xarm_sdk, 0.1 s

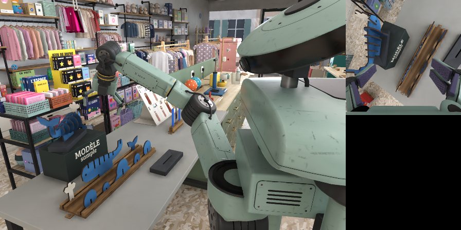R 715 -402 307, 32 -27 -91, -94 -22 -27, 120. Base. Camera 306 440 586, 14 -94 -33, -99 -14 -1
arm.set_servo_cartesian([714.7, -401.6, 306.6, -163.5, -19.0, -82.5])
arm.set_gripper_position(849)
base.move(0.0, 0.0, 0.0)

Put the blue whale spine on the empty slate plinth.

arm.set_servo_cartesian([713.5, -402.4, 307.2, -163.2, -18.9, -82.5])
base.move(7.4, 5.8, 0.9)
